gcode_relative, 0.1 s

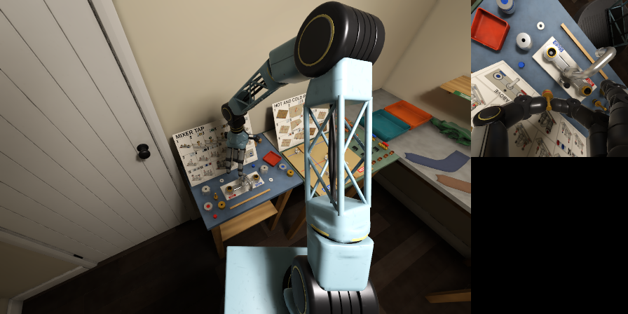R 630 187 156, -10 -11 -99, -94 32 6, 2, tips 0 -15 157, 30 95 176, 0 10 159, -30 95 176. Base. Camera 16 205 906, 64 1 -77, 1 -100 0

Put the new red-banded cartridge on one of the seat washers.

G91 G1 X-23.4 Y11.0 Z-9.4 A0.2 B0.1 C0.1 S0.0
